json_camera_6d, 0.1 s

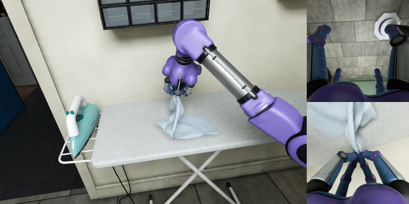R 100 -47 730, 0 51 86, -53 -73 44, 0, tips 0 -9 178, 14 4 178, 1 10 180, -9 1 180. L -171 296 70, 7 85 52, 65 -44 62, 195, tips 0 110 179, 110 0 179, 0 -110 179, -110 0 179. Camera 1357, -7 -85 -52
{"right": {"position": [0.100, -0.047, 0.730], "rotation": [-0.849, 0.457, -0.267, -0.529, -0.729, 0.435], "gripper": 0.000, "thumb": [0.000, -0.009, 0.178], "index": [0.014, 0.004, 0.178], "middle": [0.001, 0.010, 0.180], "ring": [-0.009, 0.001, 0.180]}, "left": {"position": [-0.171, 0.296, 0.070], "rotation": [-0.760, -0.295, 0.579, 0.646, -0.439, 0.625], "gripper": 0.195, "thumb": [0.000, 0.110, 0.179], "index": [0.110, 0.000, 0.179], "middle": [0.000, -0.110, 0.179], "ring": [-0.110, 0.000, 0.179]}}

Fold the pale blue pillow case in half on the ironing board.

{"right": {"position": [0.122, -0.019, 0.722], "rotation": [-0.944, 0.287, -0.162, -0.330, -0.799, 0.504], "gripper": 0.000, "thumb": [0.000, 0.010, 0.165], "index": [-0.013, 0.000, 0.159], "middle": [0.000, -0.022, 0.157], "ring": [0.023, 0.000, 0.156]}, "left": {"position": [-0.171, 0.296, 0.070], "rotation": [-0.760, -0.295, 0.579, 0.646, -0.439, 0.625], "gripper": 0.195, "thumb": [0.000, 0.110, 0.179], "index": [0.110, 0.000, 0.179], "middle": [0.000, -0.110, 0.179], "ring": [-0.110, 0.000, 0.179]}}
